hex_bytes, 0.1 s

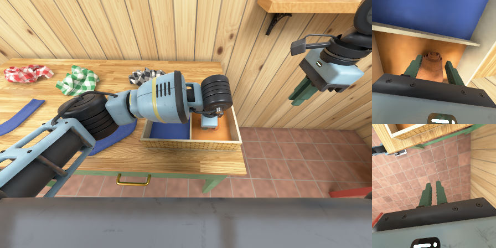R 329 261 273, 0 100 0, 8 0 100, 12. L 76 402 303, 1 94 34, 5 -34 94, 59. Base. Head 0 55. Camera 1243, 0 82 57, 100 0 0

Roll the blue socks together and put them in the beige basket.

800800800800800800E3880080080080080080066E800800800800800
